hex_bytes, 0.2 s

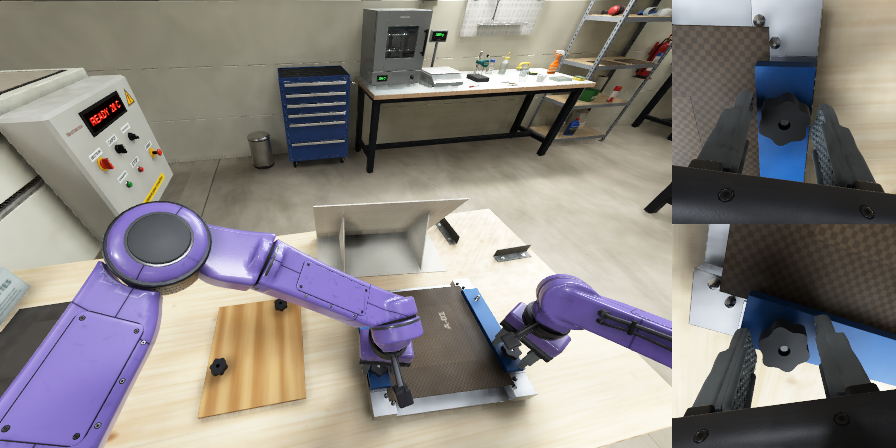R 396 595 233, 0 100 0, -57 0 82, 48. L 92 594 200, 0 100 0, -100 0 5, 48. Base. Camera 670, 0 67 74, 100 0 0

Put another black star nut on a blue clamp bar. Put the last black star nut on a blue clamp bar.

8068087E77FB8048177E280180A7E97FA7FD8187E1800800800
